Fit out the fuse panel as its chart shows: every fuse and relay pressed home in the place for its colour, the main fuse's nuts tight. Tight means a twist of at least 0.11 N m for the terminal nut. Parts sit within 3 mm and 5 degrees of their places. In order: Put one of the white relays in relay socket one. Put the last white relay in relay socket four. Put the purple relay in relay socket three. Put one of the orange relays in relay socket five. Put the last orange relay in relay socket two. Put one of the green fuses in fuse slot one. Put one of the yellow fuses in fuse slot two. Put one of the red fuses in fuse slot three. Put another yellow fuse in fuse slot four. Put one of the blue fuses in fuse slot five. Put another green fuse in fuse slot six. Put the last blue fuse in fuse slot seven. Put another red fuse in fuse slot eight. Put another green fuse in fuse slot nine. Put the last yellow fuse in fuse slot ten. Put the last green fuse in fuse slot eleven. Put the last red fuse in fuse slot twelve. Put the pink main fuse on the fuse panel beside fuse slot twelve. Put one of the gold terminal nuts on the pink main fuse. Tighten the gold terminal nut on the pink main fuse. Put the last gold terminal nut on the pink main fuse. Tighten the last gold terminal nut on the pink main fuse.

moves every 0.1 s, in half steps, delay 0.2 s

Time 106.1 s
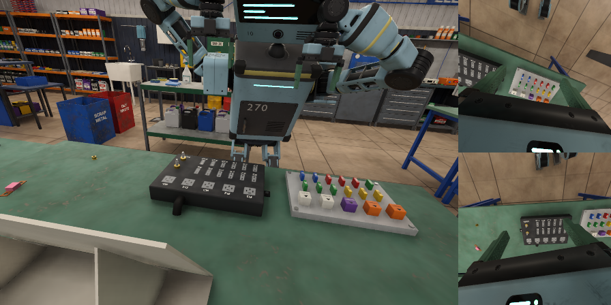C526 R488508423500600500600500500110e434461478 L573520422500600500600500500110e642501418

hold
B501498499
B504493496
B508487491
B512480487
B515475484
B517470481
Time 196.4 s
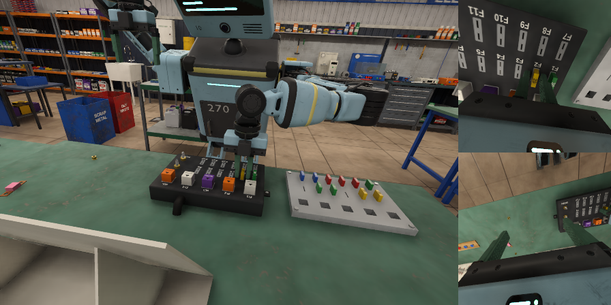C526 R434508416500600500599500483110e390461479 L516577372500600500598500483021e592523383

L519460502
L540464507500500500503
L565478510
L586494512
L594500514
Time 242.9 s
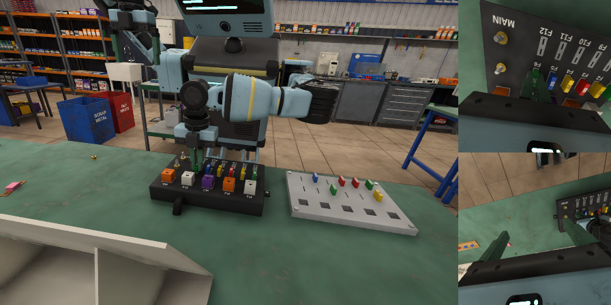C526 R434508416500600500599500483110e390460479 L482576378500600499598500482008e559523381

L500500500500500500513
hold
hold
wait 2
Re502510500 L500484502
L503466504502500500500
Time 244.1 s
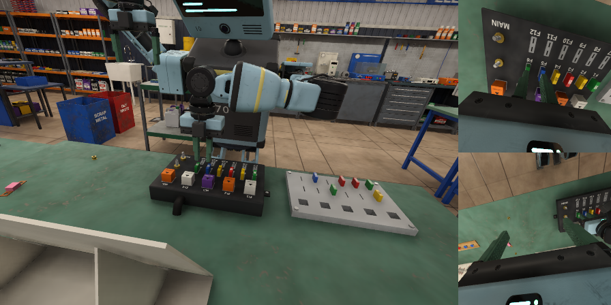C526 R434508416500600500599500483110e391461479 L488568379500600500598500482024e563520380

L599502505
L596500504
L596500504
L597500506
L599498507e597498536
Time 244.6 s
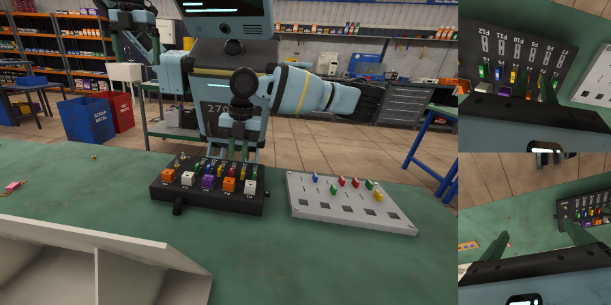C526 R434508416500600500599500483110e390461479 L514567380500600500598500482024e588521382

L599498505
L600498503
L598498503
L598494503
L597496506
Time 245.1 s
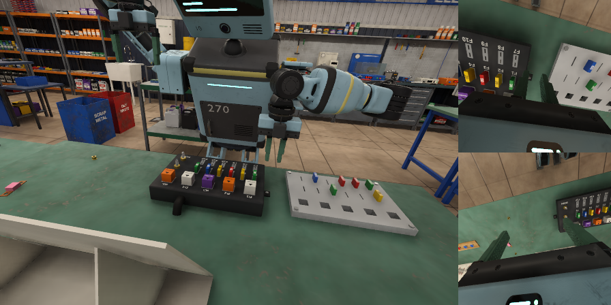C526 R434508416500600500599500483110e390461479 L541567381500600500598500482024e614521392

L597498508
L595502508e572496578
L589508507
L568522505
L543538502
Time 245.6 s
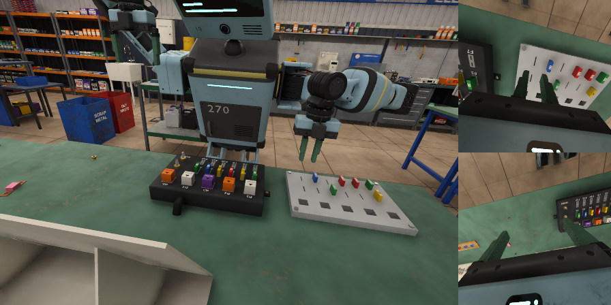C526 R434508416500600500599500483110e391461479 L567567383500600500598500482024e635522411

L518542501
L506532499
L500518500
hold
hold
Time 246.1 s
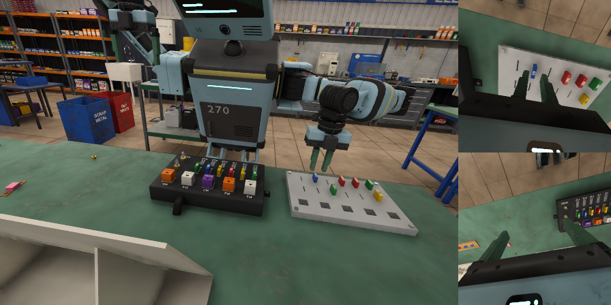C526 R434508416500600500599500483110e391462479 L575575383500600500598500482024e642525421

hold
hold
L498508498500500500497
L498516498
L498526498
L499532496
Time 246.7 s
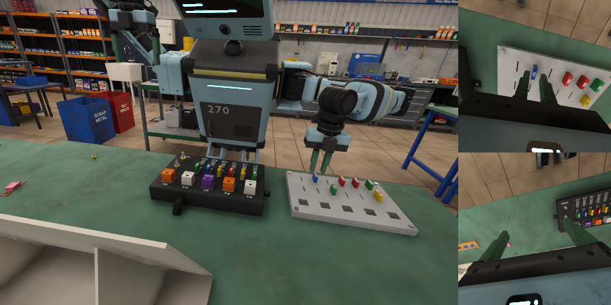C526 R434508416500600500599500483110e391462479 L574577383500600500598500482021e642525420

L500528498
L500518500
L500508500
hold
hold
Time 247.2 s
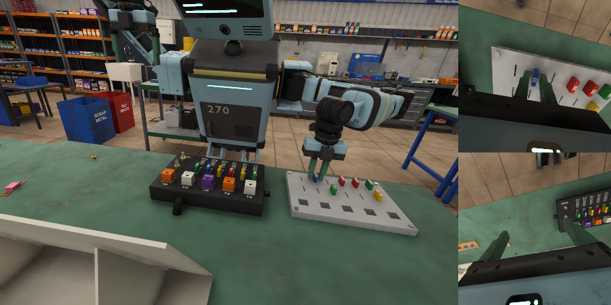C526 R434508416500600500599500483110e391462479 L574583383500600500598500482021e642527420

L500500500500498500479
hold
L500500500500500500500
hold
hold
hold
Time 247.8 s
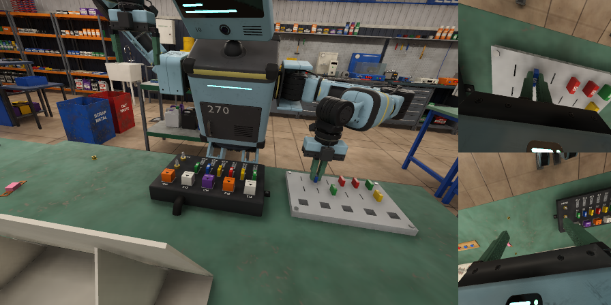C526 R434508416500600500599500483110e391462479 L574583383500600500599500483008e642527420

L500488502
L500472502
L500454502
L498440500
L484432501e488474482
L465434501
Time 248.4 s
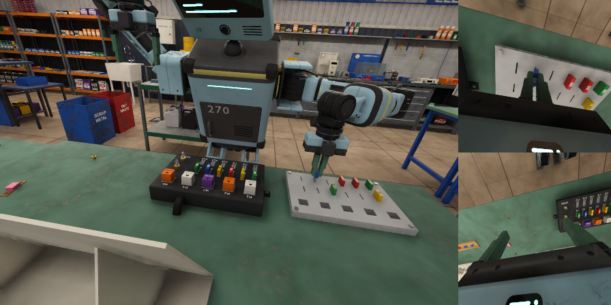C526 R434508416500600500599500483110e391462479 L574578383500600500599500483008e642526420

L441456501
L421482501
L411498503
L409500505
L409498505
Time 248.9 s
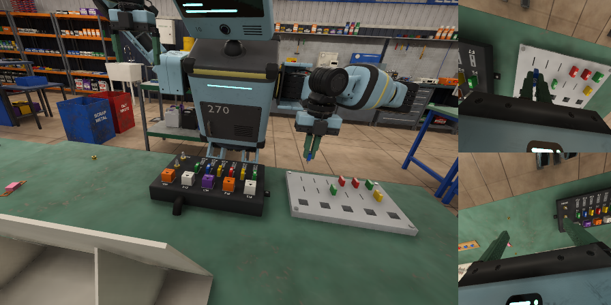C526 R434508416500600500599500483110e391461479 L563564383501600500599499483008e634521409

L409498505e425490441
L409500503
L413502503
L427510504
L445516502
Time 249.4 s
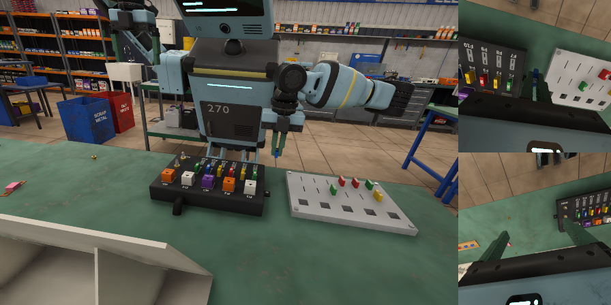C526 R434508416500600500599500483110e391461479 L538564384501600500599499483008e614519392

L472522501
L492522502
L502514500
L502506500
hold
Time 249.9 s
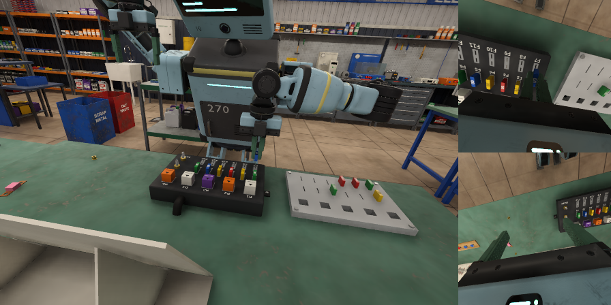C526 R434508416500600500599500483110e391461479 L526568385500600500599500483008e603522387

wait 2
L500500500
L500504498
L499510496
L499512496
L500512498
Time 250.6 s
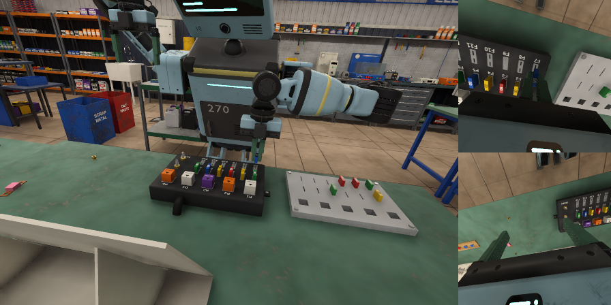C526 R434508416500600500599500483110e391461479 L526570385500600500599500483008e603522387

L500512500
L500512502
L500510500e500498500
L500510500
L500510500
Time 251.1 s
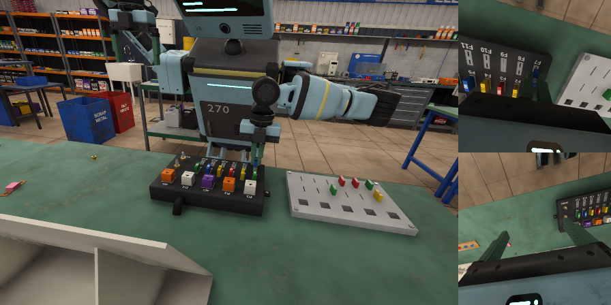C526 R434508416500600500599500483110e391461479 L526573385500600500599500483008e603524387

L498510500
L498512500
L500514500
L500516500
L500520500
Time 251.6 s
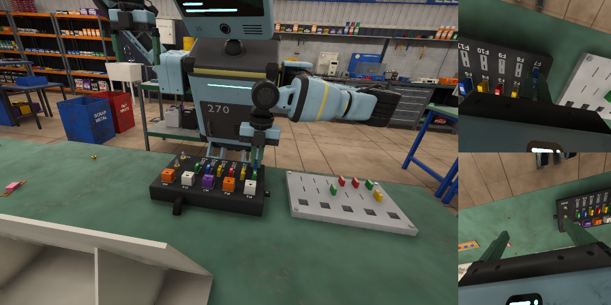C526 R434508416500600500599500483110e391461479 L526575385501600500599499483008e603524387

L500522500
L500520500
L500524500
L500530500
L500500498
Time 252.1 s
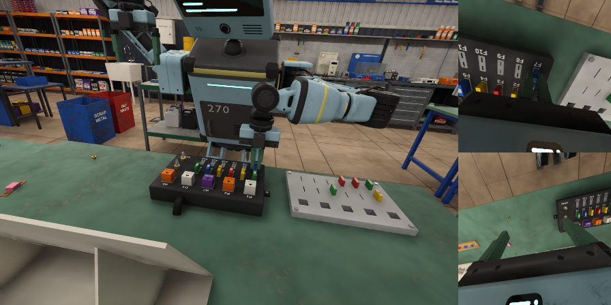C526 R434508416500600500599500483110e391461479 L526576385500600500599500483008e603525387

hold
hold
hold
hold
hold
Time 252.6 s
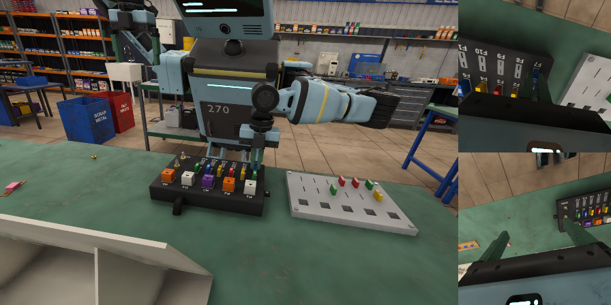C526 R434508416500600500599500483110e391461479 L526576385500600500599500483008e603526387

L500500500
L500498500
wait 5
L500496500500500500514
L500496500500500500513
hold
L500502500
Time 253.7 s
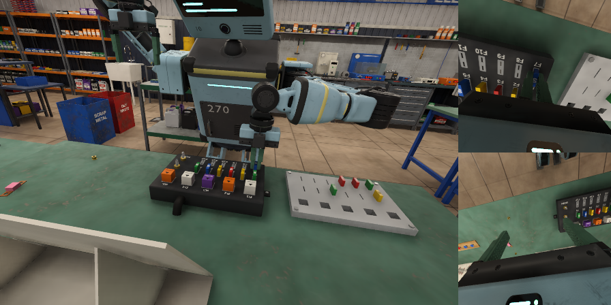C526 R434508416500600500599500483110e391461479 L526576385500600500599500483015e603525387

hold
hold
hold
L498486500
L502472500
L516460499
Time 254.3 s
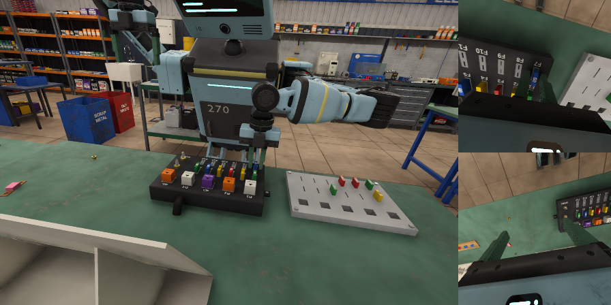C526 R434508416500600500599500483110e391461479 L526576384500600500599500483021e603525387

L536460497500500500503
L564474494
L586492493
L593500494
L591500497e578498558
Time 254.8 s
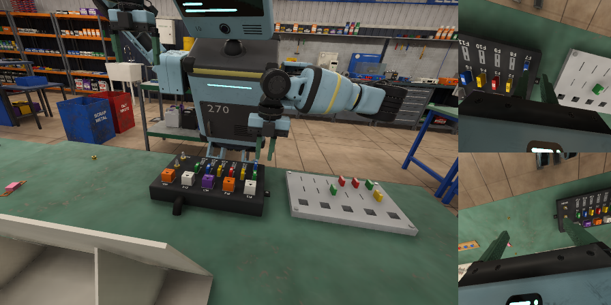C526 R434508416500600500599500483110e391461479 L534567384500600500599500483024e610522390

L591500497
L593498494
L594498492
L595498494
L595500494
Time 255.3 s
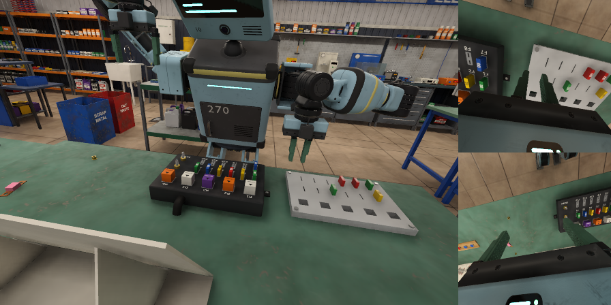C526 R434508416500600500599500483110e391462479 L559567382500600500599500483024e631522406

L590502493e544494571
L592502492
L588504493
L566522495
L540538496
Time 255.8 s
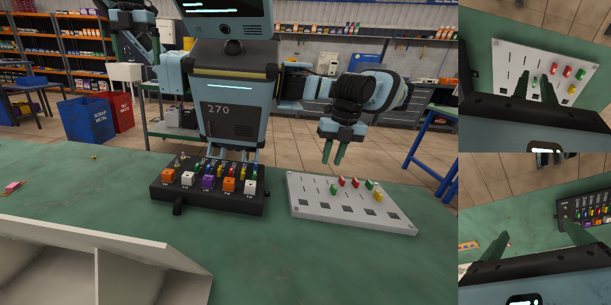C526 R434508416500600500599500483110e391461479 L584567380500600500599500483024e645522426

L518540497
L506532499
L500516500
hold
hold
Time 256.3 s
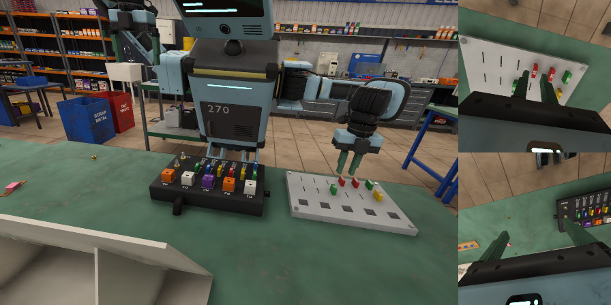C526 R434508416500600500599500483110e391461479 L594575379500600500599500483024e648524434

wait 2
L500508498500500500497
L500516498
L500526500
L498532500
L498526500
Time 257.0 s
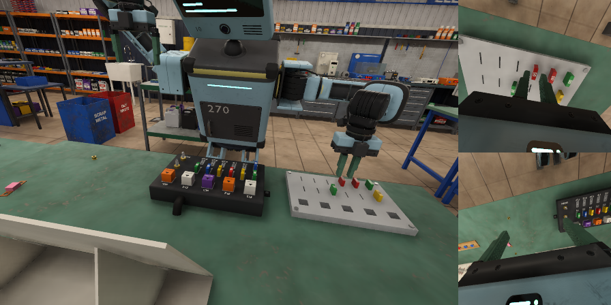C526 R434508416500600500599500483110e391461479 L594577379500600500599500483021e648524434

L500516500
L500508500
hold
hold
hold
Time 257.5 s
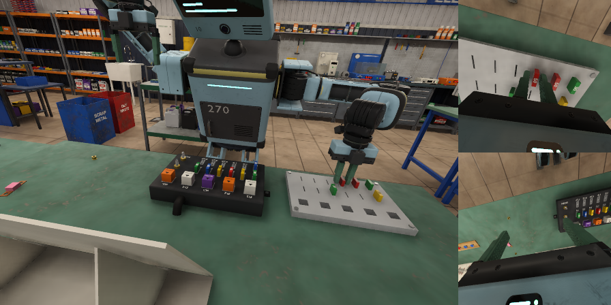C526 R434508416500600500599500483110e391461479 L594583379500600500599500483021e648525434

L500500500500500500479
hold
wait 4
L500500500
hold
hold
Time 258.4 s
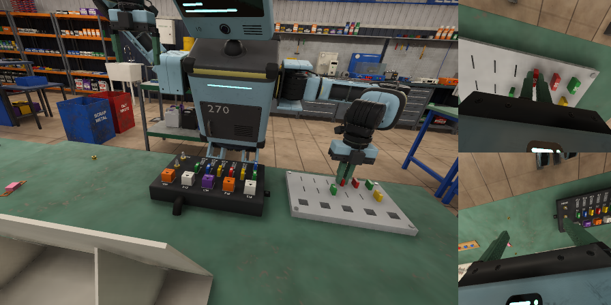C526 R434508416500600500599500483110e391461479 L594583379500600500599500483008e648525434

hold
L500486500
L500470500
L498454500
L496444501
L484438503
L468440504
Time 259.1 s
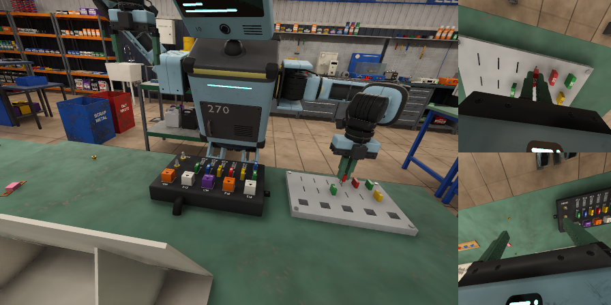C526 R434508416500600500599500483110e391461479 L594577379500600500599500483008e648524434

L444458505
L422480505e472490440
L412496507
L411500505
L410502507
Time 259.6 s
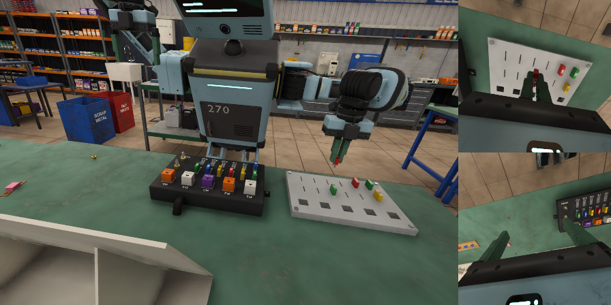C526 R434508416500600500599500483110e391461479 L582565380500600500599500483008e644522424

L410500507e450494432
L414498508
L416496510
L416498510
L414500508
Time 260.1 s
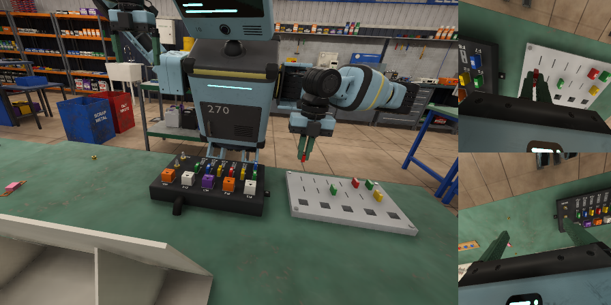C526 R434508416500600500599500483110e391462479 L558565382501600500599499483008e631521406

L414500508
L412500509
L412500507e420490456
L414500507
L426506506
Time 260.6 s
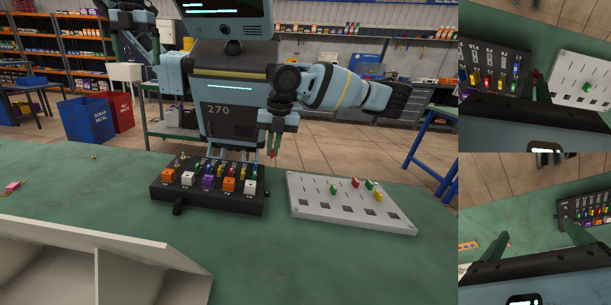C526 R434508416500600500599500483110e391461479 L535564385501600500599499483008e611520391

L444518507
L470522502
L490524500
hold
hold
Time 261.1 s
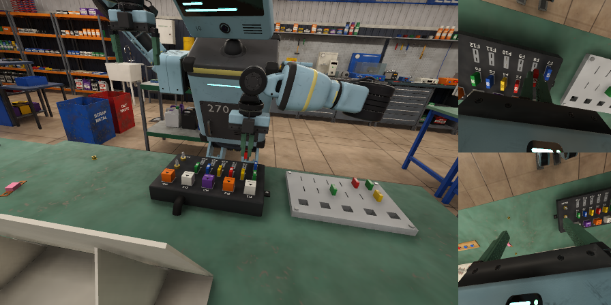C526 R434508416500600500599500483110e391461479 L518567386501600500599499483008e594521384

L500500500
hold
hold
L502502500
L502506498
L499510496
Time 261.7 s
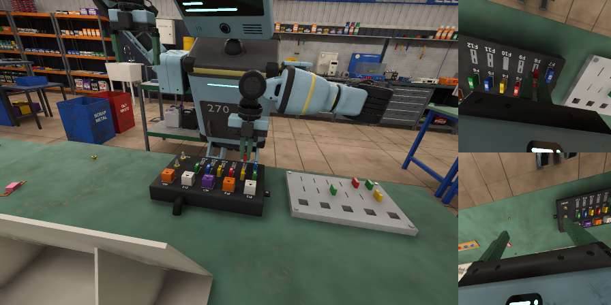C526 R434508416500600500599500483110e390461479 L518569386500600500599500483008e594522384

L500512498
L500512500
L500512500
L500512500
L500512500
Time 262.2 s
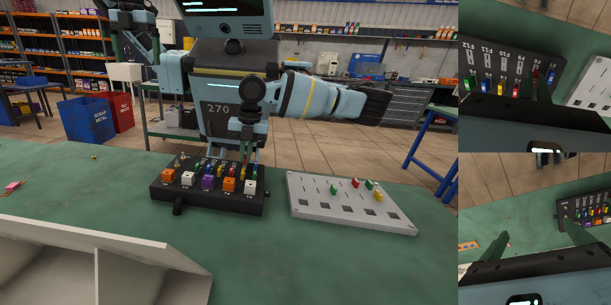C526 R434508416500600500599500483110e390461479 L518572386500600500599500483008e595523384

L500512500
L500512500
L502514498
L502516498
L502518498
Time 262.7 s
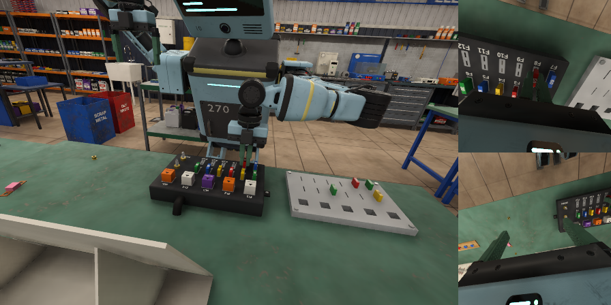C526 R434508416500600500599500483110e391461479 L518575386500600500599500483008e595525384

L500520500
L500522500
L500522500
L502526498
L500500498500500500500
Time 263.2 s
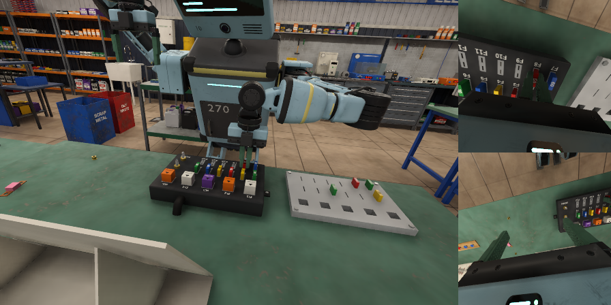C526 R434508416500600500599500483110e391461479 L518576386500600500599500483008e595526384

hold
hold
hold
hold
hold
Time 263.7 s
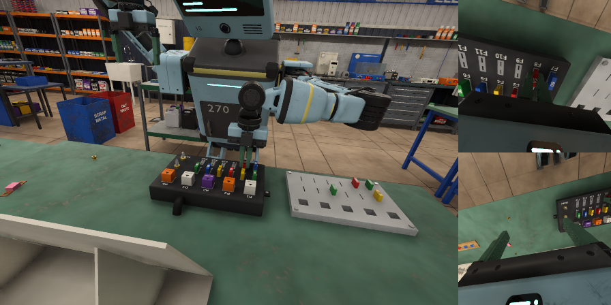C526 R434508416500600500599500483110e390461479 L518576386500600500598500483008e595526384

L500498498
L500496498
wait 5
L500500500500500500500
hold
hold
hold
L500500500500500500515
L500500500500500500513
hold
hold
hold
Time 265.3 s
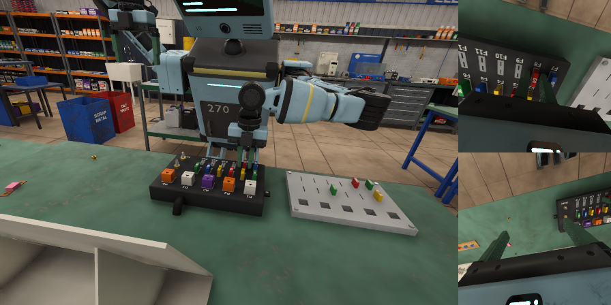C526 R434508416500600500599500483110e391461479 L518576386500600500598500483021e595526384

hold
L500484498
L502466498
L513456495
L531458490500500500503
L556472483
L579490477
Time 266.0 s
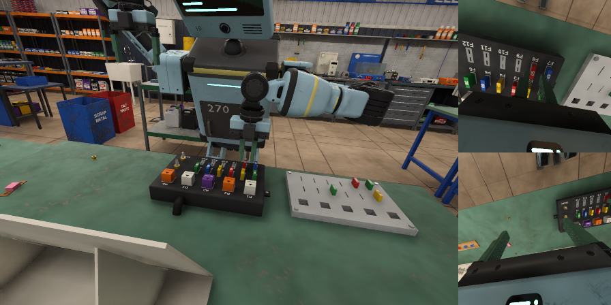C526 R434508416500600500599500483110e390461479 L520569385500600500598500483021e596523384

L591500474
L593502474
L590502472e575498549
L588500473
L589500475
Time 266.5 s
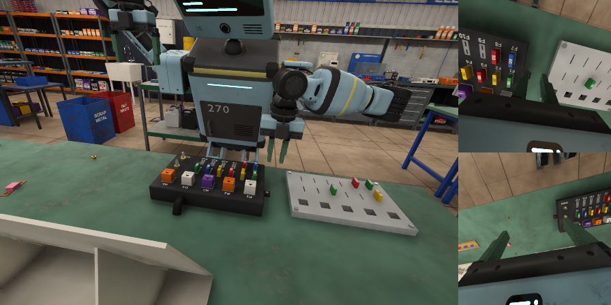C526 R434508416500600500599500483110e390461479 L542567379500600500598500483024e615523393

L587502477
L585500475
L585498475
L587498475
L585504475
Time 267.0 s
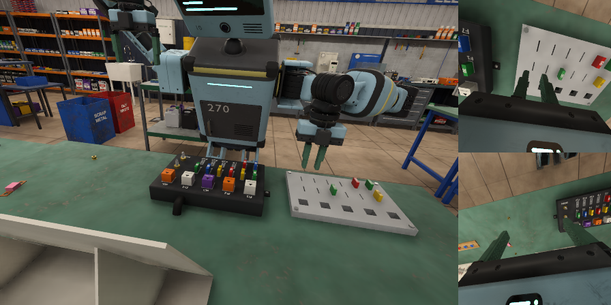C526 R434508416500600500599500483110e390460479 L565567372500600500598500483024e631523407

L564522482
L537538489
L513538493
L504530497
L500516500
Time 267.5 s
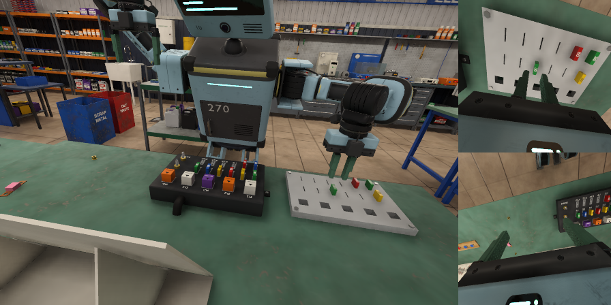C526 R434508416500600500599500483110e390460479 L582572367500600500598500483024e639524417

hold
hold
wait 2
L498506502500500500497
L499516504
L501526506500500500507
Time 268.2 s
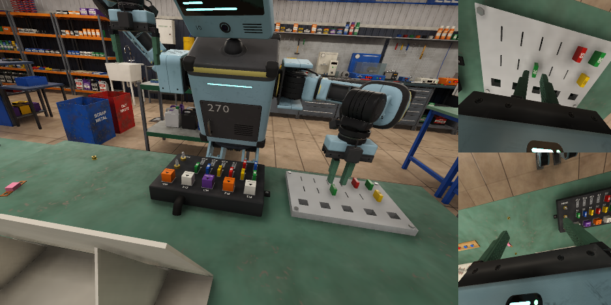C526 R434508416500600500599500483110e390460479 L582575367500600500598500483024e640525417

L501532504e503500504
L500528502
L500518502
L500510502
hold
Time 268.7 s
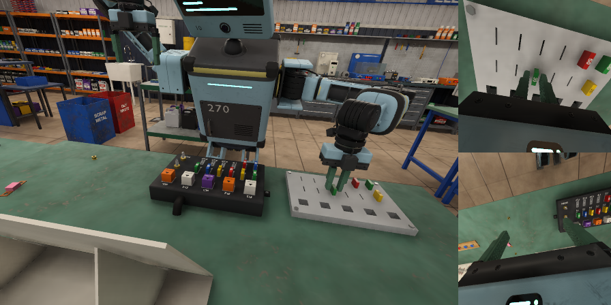C526 R434508416500600500599500483110e390461479 L582582368500600500598500483021e640526418

hold
hold
L500500500500500500479
hold
hold
hold
